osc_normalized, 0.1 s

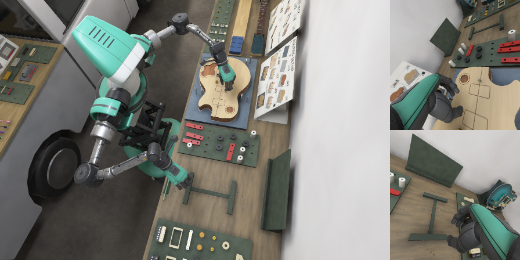R 454 -416 206, -1 1 -100, 91 -42 -1, 28, tips 15 25 124, 21 68 125, 4 69 125, -12 69 122, -27 71 109. L 550 151 148, -1 0 -100, -68 73 1, 30, tips 15 -24 125, 24 -69 125, 6 -70 125, -10 -40 66, -21 -39 59. Base. Camera 656 -664 1303, -16 40 -90, 97 22 -8

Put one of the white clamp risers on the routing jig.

[0.000, 0.000, 0.000, 0.000, 0.000, 0.000, 0.41, 0.000, 0.000, 0.000, 0.000, 0.000, 0.000, 0.000, 0.000, 0.000, 0.000, 0.000, 0.000, 0.000, 0.000, 0.000, 0.082, -0.109, -0.003, -0.002, -0.004, -0.005, 0.37, 0.000, 0.000, 0.000, 0.000, 0.000, 0.000, 0.000, 0.000, 0.000, 0.000, 0.000, 0.000, 0.000, 0.000, 0.000, 0.000, 0.000, 0.000]
